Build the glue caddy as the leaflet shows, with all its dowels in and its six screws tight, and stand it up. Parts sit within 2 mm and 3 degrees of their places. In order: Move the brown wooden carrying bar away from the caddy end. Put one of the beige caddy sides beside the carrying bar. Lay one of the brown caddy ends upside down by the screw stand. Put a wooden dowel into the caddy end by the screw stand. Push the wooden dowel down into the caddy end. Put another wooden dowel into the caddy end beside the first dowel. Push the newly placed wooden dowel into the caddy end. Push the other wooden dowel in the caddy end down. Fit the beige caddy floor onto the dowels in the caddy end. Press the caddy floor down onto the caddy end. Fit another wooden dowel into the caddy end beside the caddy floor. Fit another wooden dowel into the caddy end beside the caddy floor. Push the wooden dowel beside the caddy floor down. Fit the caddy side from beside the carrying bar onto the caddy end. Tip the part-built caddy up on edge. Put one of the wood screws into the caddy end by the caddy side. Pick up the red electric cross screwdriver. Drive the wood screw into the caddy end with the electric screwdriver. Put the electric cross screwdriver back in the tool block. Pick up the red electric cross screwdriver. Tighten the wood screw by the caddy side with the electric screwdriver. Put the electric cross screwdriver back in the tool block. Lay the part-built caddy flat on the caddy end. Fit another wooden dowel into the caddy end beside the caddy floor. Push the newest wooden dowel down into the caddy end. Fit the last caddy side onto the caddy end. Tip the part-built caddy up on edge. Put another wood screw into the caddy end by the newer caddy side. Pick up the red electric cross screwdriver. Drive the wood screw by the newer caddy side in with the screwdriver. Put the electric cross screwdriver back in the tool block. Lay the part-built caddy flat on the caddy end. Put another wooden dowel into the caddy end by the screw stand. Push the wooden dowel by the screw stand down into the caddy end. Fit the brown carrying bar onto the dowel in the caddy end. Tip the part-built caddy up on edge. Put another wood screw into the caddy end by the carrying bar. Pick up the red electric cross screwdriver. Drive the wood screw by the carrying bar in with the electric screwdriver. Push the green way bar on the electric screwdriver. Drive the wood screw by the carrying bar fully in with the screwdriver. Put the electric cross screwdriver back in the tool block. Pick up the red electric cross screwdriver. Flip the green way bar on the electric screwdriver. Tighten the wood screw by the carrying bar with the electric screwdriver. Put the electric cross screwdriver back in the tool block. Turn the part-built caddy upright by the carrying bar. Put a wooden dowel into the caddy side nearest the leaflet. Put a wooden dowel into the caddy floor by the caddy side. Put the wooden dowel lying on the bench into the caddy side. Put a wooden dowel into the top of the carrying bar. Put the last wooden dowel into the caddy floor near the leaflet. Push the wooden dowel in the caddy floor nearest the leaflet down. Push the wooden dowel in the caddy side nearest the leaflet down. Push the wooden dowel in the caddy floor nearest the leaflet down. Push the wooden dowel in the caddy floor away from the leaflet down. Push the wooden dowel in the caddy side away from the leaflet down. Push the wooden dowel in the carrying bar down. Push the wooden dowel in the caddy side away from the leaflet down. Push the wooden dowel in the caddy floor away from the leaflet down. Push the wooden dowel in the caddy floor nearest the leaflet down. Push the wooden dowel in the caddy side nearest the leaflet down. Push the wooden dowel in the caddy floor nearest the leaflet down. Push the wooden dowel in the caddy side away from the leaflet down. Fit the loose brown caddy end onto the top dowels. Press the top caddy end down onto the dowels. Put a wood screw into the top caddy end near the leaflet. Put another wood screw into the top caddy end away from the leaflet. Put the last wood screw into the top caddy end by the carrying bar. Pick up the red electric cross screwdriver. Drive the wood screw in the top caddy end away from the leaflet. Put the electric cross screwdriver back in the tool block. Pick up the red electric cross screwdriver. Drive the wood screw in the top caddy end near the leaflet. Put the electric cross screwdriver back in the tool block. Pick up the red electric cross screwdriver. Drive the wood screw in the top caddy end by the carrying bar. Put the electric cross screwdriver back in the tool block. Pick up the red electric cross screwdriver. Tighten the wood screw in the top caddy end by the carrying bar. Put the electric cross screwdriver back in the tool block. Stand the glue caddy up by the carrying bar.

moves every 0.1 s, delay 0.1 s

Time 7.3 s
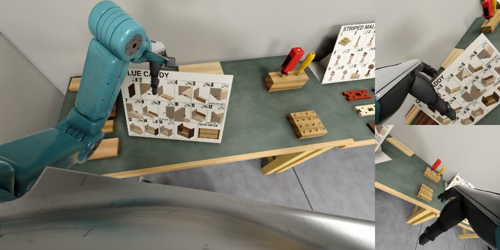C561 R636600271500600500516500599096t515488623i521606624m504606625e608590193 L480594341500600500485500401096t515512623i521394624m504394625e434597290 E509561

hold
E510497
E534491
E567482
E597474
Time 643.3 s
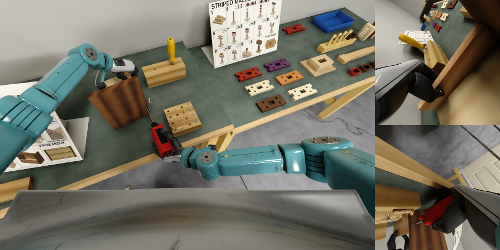C562 R476640313446501584442571461035t502522622i521569625m506576626e581594278 L435637382486596525415501448011t512465624i521440625m506439625e410576291 E500562

hold
hold
hold
hold
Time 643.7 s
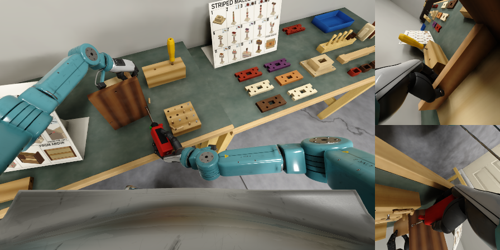C562 R476640313446501584442571461035t502522622i521569625m506576626e581594278 L435637382486596525415501448011t512465624i521440625m506439625e410576291 E500562

hold
hold
hold
hold
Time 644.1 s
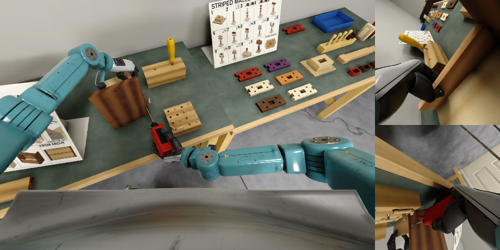C562 R476640313446501584442571461035t502522622i521569625m506576626e581594278 L435637382486596525415501448011t512465624i521440625m506439625e410576291 E500562

hold
hold
hold
hold
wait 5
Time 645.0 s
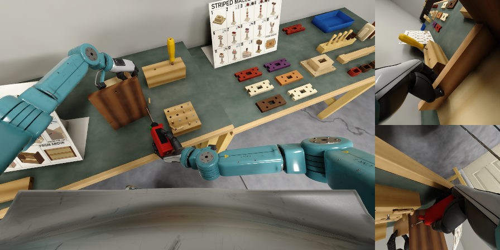C562 R476640313446501584442571461035t502522622i521569625m506576626e581594278 L435637382486596525415501448011t512465624i521440625m506439625e410576291 E500562

hold
hold
hold
hold
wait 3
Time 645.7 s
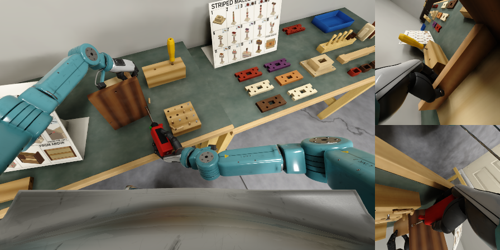C562 R476640313446501584442571461035t502522622i521569625m506576626e581594278 L435637382486596525415501448011t512465624i521440625m506439625e410576291 E500562

hold
hold
hold
hold
hold
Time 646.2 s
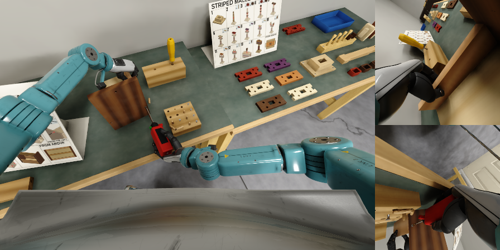C562 R476640313446501584442571461035t502522622i521569625m506576626e581594278 L435637382486596525415501448011t512465624i521440625m506439625e410576291 E500562

hold
hold
hold
hold
hold
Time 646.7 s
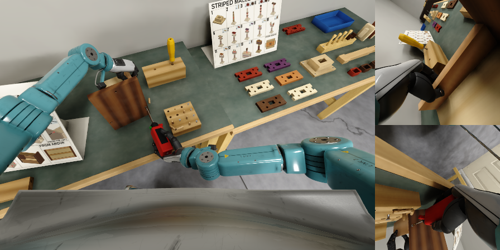C562 R476640313446501584442571461035t502522622i521569625m506576626e581594278 L435637382486596525415501448011t512465624i521440625m506439625e410576291 E500562

hold
hold
hold
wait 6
R496495511 L505504493
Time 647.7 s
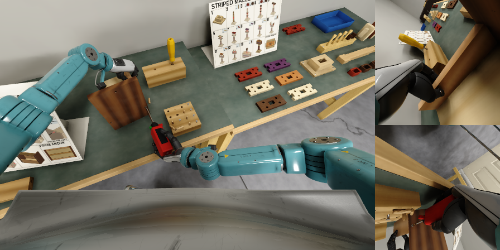C562 R476640313446501584442571461035t502522622i521569625m506576626e581594278 L435637382486596525415501448011t512465624i521440625m506439625e410576291 E500562

R495495512 L505506493
R494496514 L506506493
R494496515
R494495516
L506505492
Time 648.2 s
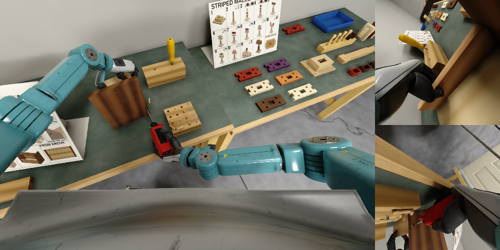C562 R475640314446501584442571461035t501522622i521568625m506576626e580594279 L435637382486596525415501448011t510465623i521440625m506439625e410576291 E500562

R495495515
hold
hold
hold
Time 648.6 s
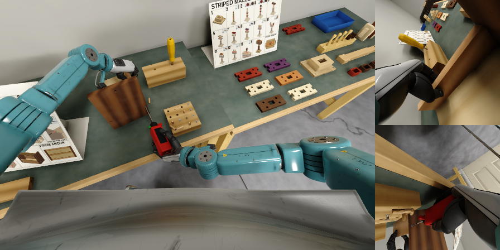C562 R475640314446501584442571461035t501522622i521568625m506576626e580594279 L435637382485596525415501448011t509465623i521440625m506439625e410576291 E500562

hold
hold
hold
hold
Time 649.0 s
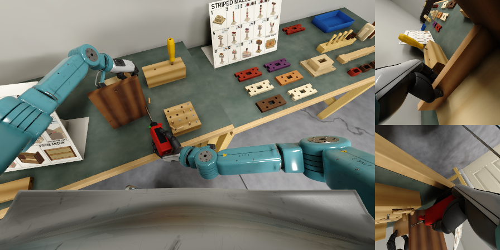C562 R475640314446501584442571461035t501522622i521568625m506576626e580594279 L435637382485596525415501448011t509465623i521440625m506439625e410576291 E500562

Rt516535489
hold
hold
hold
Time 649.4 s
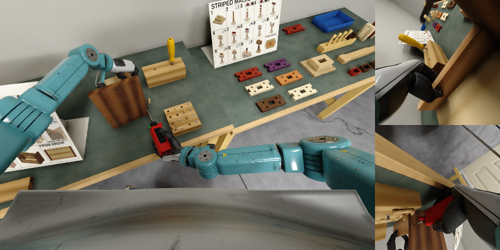C562 R475640314446501584442572461034t499522622i521567625m506576626e579594279 L435637382485596525415501448011t509465623i521440625m506438626e410576291 E500562

hold
hold
hold
hold
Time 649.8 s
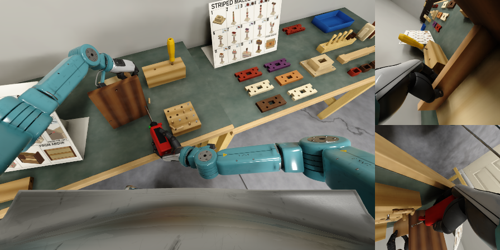C562 R475640314446501584442572461034t499522622i521567625m506576626e579594279 L435637382485596525415501448011t509465623i521440625m506438626e410576291 E500562

hold
hold
hold
hold
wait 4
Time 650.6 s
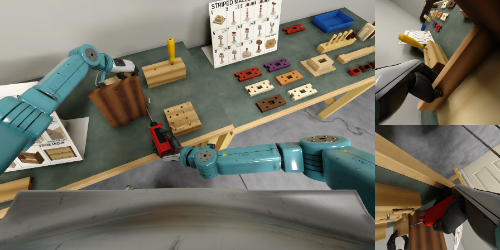C562 R475640314446501584442572461034t499522622i521567625m506576626e579594279 L435637382485596525415501448011t509465623i521439625m506438626e410576291 E500562

hold
hold
hold
hold
hold
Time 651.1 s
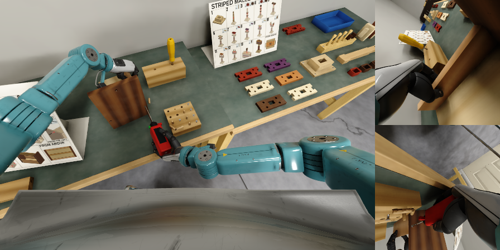C562 R475640314446501584442572461034t499522622i521567625m506576626e579594279 L435637382485596525415501448011t509465623i521439625m506438626e410576291 E500562

hold
hold
hold
hold
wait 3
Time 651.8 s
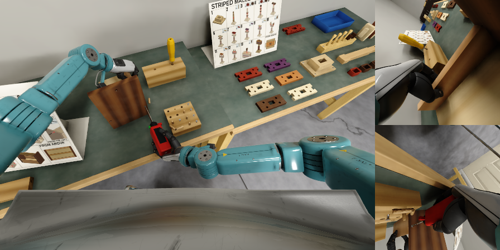C562 R475640314446501584442572461034t499522622i521567625m506576626e579594279 L435637382485596525415501448011t509465623i521440625m506438626e410576291 E500562

hold
hold
hold
hold
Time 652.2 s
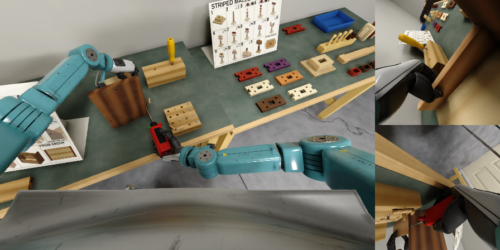C562 R475640314446501584442572461034t499522622i521567625m506576626e579594279 L435637382485596525415501448011t509465623i521440625m506438626e410576291 E500562

hold
hold
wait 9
R497494512503501498500
R498494511506501494500 L505504493
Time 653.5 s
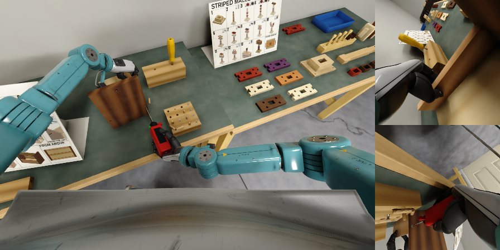C562 R475640314446501584442572461034t499522622i521567625m506576626e579593280 L435637382485596525415501448011t509465623i521440625m506438626e410576291 E500562

R498494510507501492500
R499494509507501491500 L505505494
R499494508508501490500 L505505495
R499495507508501490500 L504504496
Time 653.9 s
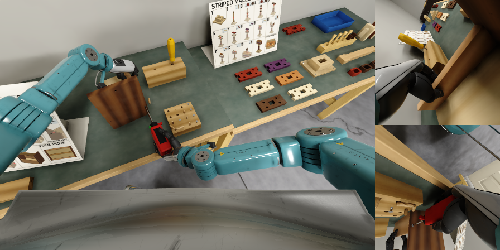C562 R476640314445502584455583468035t501522622i521568625m506576626e576590285 L435637382486596525415501448011t509465623i521440625m506439625e411576291 E500562

R499495506508501490500
R499495506508501490500 L504504496
R498496506506501494500
hold
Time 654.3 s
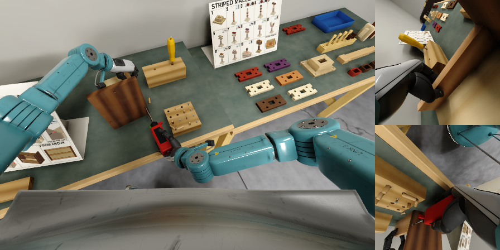C562 R476639314445503584468592476035t503522623i521569625m505576626e573588287 L435637382486596525414501448011t510466623i521440625m506439625e411576291 E500562

Rt512535489 L504504496
hold
R499496505
R499497504 L504503497
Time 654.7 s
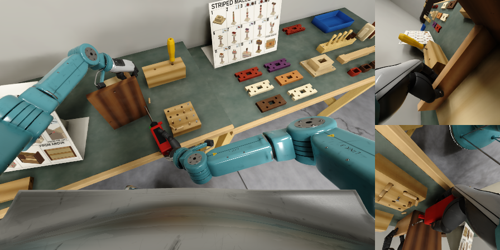C562 R476639314445503584470593478035t503522623i521569625m505576626e572588287 L435637382486596525414501448011t510466623i521440625m506439625e411576291 E500562

L503503498
R500498502t511534489 L503503499t511456474
L503502499
R501498500 L502502499
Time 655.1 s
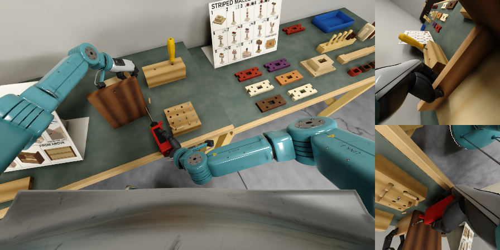C562 R476639314446502584470593478035t503522623i521569625m505576626e572588287 L435637382486596524414501448011t510466623i521440625m506439625e411576292 E500562

R502497499 L502502500
R502498498 L502501500
R503499496t508534489 L502500500
R503499495 L501500500
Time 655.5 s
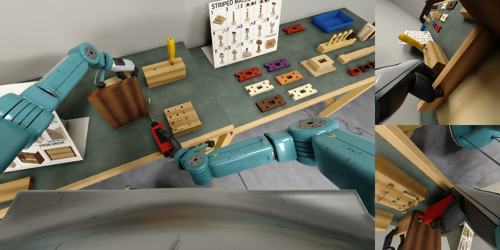C562 R477639313446502584469593478036t505521623i521569625m505576626e573589287 L435637382486596524414500449011t510466623i521440625m506439625e412575292 E500562

R503500494t507535489
R504500494e502500500
R504499495500501500500
Rt507534489
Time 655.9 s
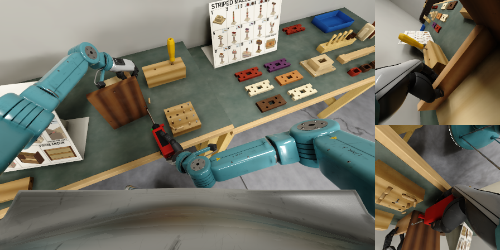C562 R479638311447501585469593479035t503522623i521569625m505576626e574589286 L435637382486596524414500449011t511466623i521440625m506439625e412575292 E500562

hold
hold
hold
hold
